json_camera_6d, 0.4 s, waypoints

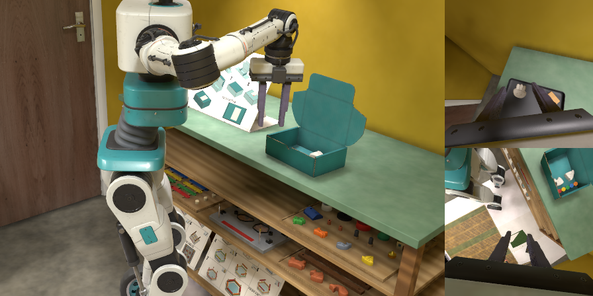R 127 -71 1332, -5 88 48, 99 0 11, 43. L -122 -386 2465, 17 62 77, 91 20 -36, 71. Base. Camera 722, 4 -92 -40
{"right": {"position": [0.127, -0.071, 1.332], "rotation": [-0.095, -0.480, 0.872, 0.994, -0.002, 0.107], "gripper": 0.043}, "left": {"position": [-0.122, -0.386, 2.465], "rotation": [0.377, -0.759, 0.531, 0.910, 0.200, -0.362], "gripper": 0.071}, "base": [0.000, 0.000, 0.000]}

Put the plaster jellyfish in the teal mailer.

{"right": {"position": [0.127, -0.072, 1.332], "rotation": [-0.089, -0.478, 0.874, 0.995, -0.005, 0.099], "gripper": 0.043}, "left": {"position": [-0.124, -0.341, 2.482], "rotation": [0.530, -0.718, 0.452, 0.806, 0.261, -0.531], "gripper": 0.058}, "base": [0.000, 0.000, 0.001]}
